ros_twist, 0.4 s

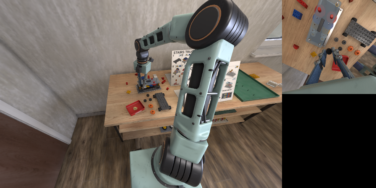R 526 43 127, 0 0 -100, -67 -74 0, 23. Base. Head -8 48. Camera -2 124 604, 66 -9 -74, -14 -99 0

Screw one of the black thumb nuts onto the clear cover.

twist: {linear: {x: 0.031, y: 0.007, z: 0.005}, angular: {x: 0.00, y: -0.01, z: 0.69}}
gripper: {position: 0.010}
cmd_vel: {linear: {x: 0.000, y: 0.000}, angular: {z: 0.000}}
head: {pan: 0.00, tilt: 0.00}
